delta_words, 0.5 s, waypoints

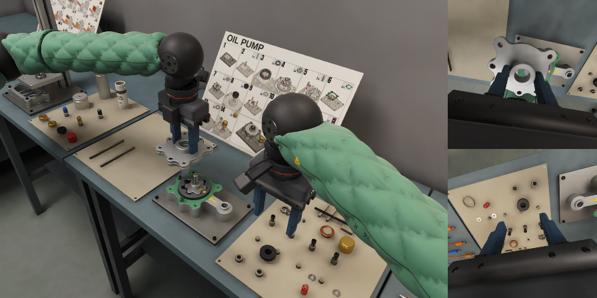R 107 483 423, 0 100 0, -77 0 64, 60. L -76 471 631, 0 100 0, 75 1 -66, 44. Base. Camera 1388, 2 61 79, 100 -3 0

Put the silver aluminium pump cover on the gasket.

R near 1 tipaway 0 L right 25 down 26 near 49 ccw 2 close 10 B500500500
